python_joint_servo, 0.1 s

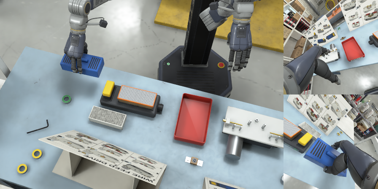R joints 88 77 -56 77 72 -82 -7, 439 -590 1017, 0 1 -100, 97 -23 0, 69, tips 15 8 125, 23 93 127, 6 91 125, -10 43 56, -22 42 51. L joints -56 80 27 90 -59 -115 -8, 476 -4 1141, 0 0 -100, -100 0 0, 96, tips 15 12 123, 21 -106 124, 4 -106 125, -13 -107 122, -28 -104 102. Torso joints 531. Camera 1210 -299 2165, -48 -3 -88, -4 100 -1
right.servo_j([1.533, 1.349, -0.974, 1.338, 1.256, -1.434, -0.118])
right.gripper.move(0.069)
right.move_thumb(0.015, 0.008, 0.125)
right.move_index(0.023, 0.093, 0.127)
right.move_middle(0.006, 0.091, 0.125)
right.move_ring(-0.010, 0.043, 0.056)
right.move_little(-0.022, 0.042, 0.051)
left.servo_j([-0.986, 1.396, 0.464, 1.573, -1.029, -2.014, -0.132])
left.gripper.move(0.096)
left.move_thumb(0.015, 0.012, 0.123)
left.move_index(0.021, -0.106, 0.124)
left.move_middle(0.004, -0.106, 0.125)
left.move_ring(-0.013, -0.107, 0.122)
left.move_little(-0.028, -0.104, 0.102)
torso.move(0.531)

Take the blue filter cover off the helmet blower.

right.servo_j([1.561, 1.308, -0.984, 1.297, 1.249, -1.399, -0.198])
right.gripper.move(0.054)
right.move_thumb(0.017, 0.050, 0.115)
right.move_index(0.023, 0.083, 0.128)
right.move_middle(0.006, 0.066, 0.120)
left.servo_j([-0.986, 1.394, 0.465, 1.574, -1.029, -2.013, -0.132])
